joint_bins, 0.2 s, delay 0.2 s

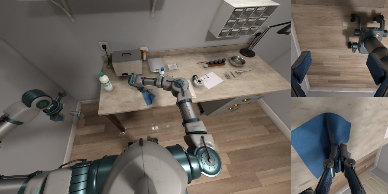R joints 96 8 -108 73 83 -106 62, 539 -111 960, 1 -58 -81, 2 -81 58, 2. L joints 5 105 13 127 112 -94 40, 316 386 1116, 0 0 -100, 0 -100 0, 96. Torso joints 379. Base. Camera 72 -6 1667, 51 -7 -86, -14 -99 0

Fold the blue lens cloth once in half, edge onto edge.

128 127 128 126 127 128 127 0 128 128 128 128 128 128 128 255 128 128 128 128
